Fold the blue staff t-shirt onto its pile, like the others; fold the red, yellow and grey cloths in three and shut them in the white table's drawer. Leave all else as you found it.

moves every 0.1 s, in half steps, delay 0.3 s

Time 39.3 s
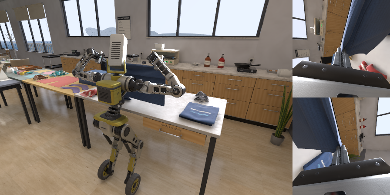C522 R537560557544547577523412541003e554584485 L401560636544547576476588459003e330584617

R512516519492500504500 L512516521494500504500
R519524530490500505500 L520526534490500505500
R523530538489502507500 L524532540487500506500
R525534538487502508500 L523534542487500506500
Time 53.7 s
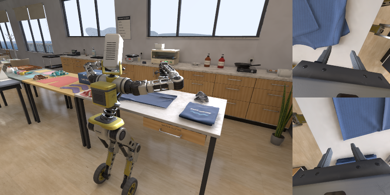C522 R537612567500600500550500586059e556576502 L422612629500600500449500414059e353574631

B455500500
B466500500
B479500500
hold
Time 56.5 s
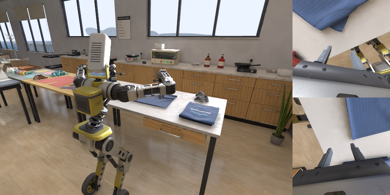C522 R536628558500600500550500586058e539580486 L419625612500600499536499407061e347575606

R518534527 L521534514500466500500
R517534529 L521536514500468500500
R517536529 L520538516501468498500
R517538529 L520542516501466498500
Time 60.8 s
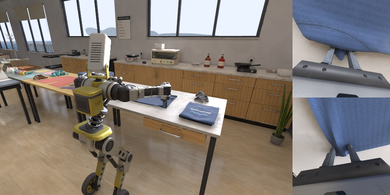C522 R547659576500600501550499586040e535592506 L433659623501600500586500449040e363589610

hold
R501506498498500499493 L498506499499500502493
hold
hold
hold
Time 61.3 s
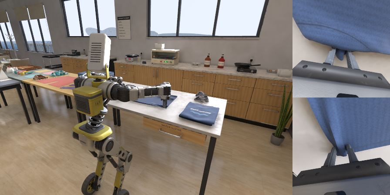C522 R547659576500600501550500586033e535592506 L433659623500600500586500449033e363589610

R499506497500500500493 L498508499500500500493
hold
R501506498497500501500 L497506501
hold
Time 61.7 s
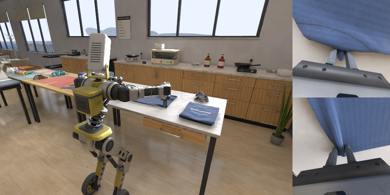C522 R547659576500600501550499586020e535592506 L433659623500600500586500449019e363589610

hold
R501506498500500500493 L498506499499500502493
hold
hold
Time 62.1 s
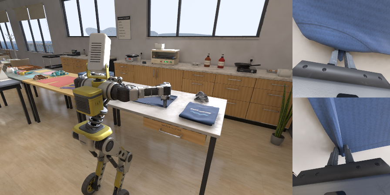C522 R547659576500600500550500586019e535592506 L433659623501600500586499449019e363589610

R501506498497500501495 L498508499499500502495
hold
hold
L498506499499500502495
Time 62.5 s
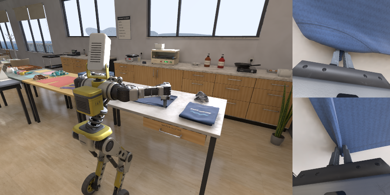C522 R547659576500600501550499586007e535592506 L433659623501600500586500449006e363589610

hold
hold
hold
hold
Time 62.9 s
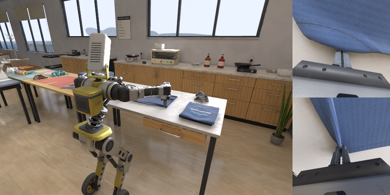C522 R547659576500600500550500586007e535592506 L433659623500600500586500449004e363589610

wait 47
R501502498 L497498497
R499498497 L494488492
R499492497500502500495e501498496 L490478486e486482497
R499486497e502490494 L488470481
R499486497 L487472476500500500500
R499490497 L487476476
R498494495 L483480475
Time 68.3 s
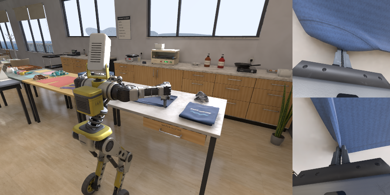C522 R547658576500600500551500586004e535591505 L432657621500600500586500449004e362587610

R498494495 L481482474
R498494495 L478484471
R498494495 L476486471
R498496495 L478490471
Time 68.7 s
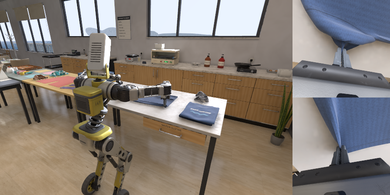C522 R546656575500600500551500586004e535590504 L428651616500600500586500449004e357584609

R498498495 L480494474
L482496479
R499500497 L486498485
L494500492
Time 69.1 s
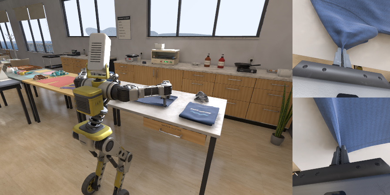C522 R546655574500600500551500586004e536589503 L423648609500600500586500449004e352583608

L499500497
hold
hold
hold
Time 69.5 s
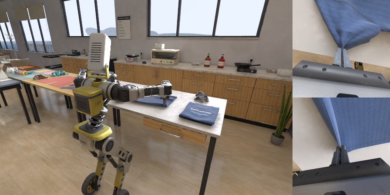C522 R545655573500600500551500586004e536589502 L421647606500600500586500449004e349583607

hold
R498500489 L497498490
R497500478 L497498478
R497500467 L495496466
R497502461 L495494460
R496502456 L494494458
